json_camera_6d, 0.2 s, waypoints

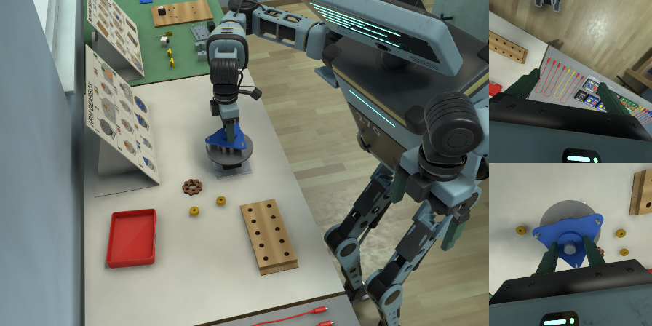R -46 -90 1469, 3 73 68, 23 66 -72, 47. L 304 95 863, 3 72 69, 49 59 -64, 110. Base. Camera 1894, -4 -72 -69
{"right": {"position": [-0.046, -0.090, 1.469], "rotation": [0.972, -0.180, 0.149, 0.232, 0.659, -0.715], "gripper": 0.047}, "left": {"position": [0.304, 0.095, 0.863], "rotation": [0.871, -0.359, 0.336, 0.491, 0.589, -0.642], "gripper": 0.110}, "base": [0.000, 0.000, 0.000]}

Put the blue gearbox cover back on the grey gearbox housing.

{"right": {"position": [-0.046, -0.089, 1.470], "rotation": [0.972, -0.181, 0.148, 0.232, 0.661, -0.714], "gripper": 0.058}, "left": {"position": [0.304, 0.095, 0.863], "rotation": [0.871, -0.359, 0.336, 0.491, 0.589, -0.642], "gripper": 0.110}, "base": [0.000, 0.000, 0.000]}
